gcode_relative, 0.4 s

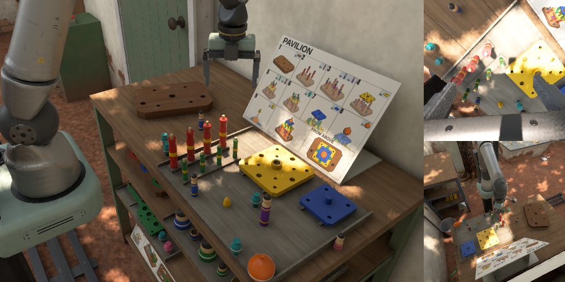R 515 -68 1107, 0 0 -100, 78 -62 0, 110. Base. Camera -2 -743 1533, 46 67 -59, 83 -56 0

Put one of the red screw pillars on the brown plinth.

G91 G1 X-3.1 Y6.2 Z-6.6 A-0.1 B0.0 C13.6 S110.0
